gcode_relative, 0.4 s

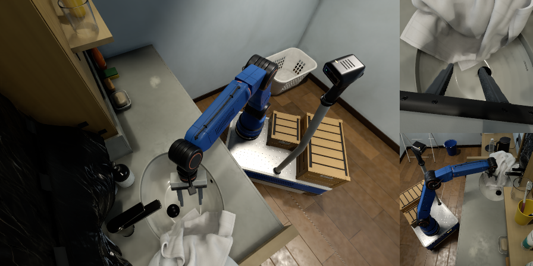R 532 714 850, -15 32 -94, 94 33 -4, 64. Camera 477 874 1691, 10 -50 -86, -97 -25 3

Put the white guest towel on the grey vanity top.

G91 G1 X-18.4 Y28.7 Z-82.1 A1.8 B-0.9 C9.4 S63.7
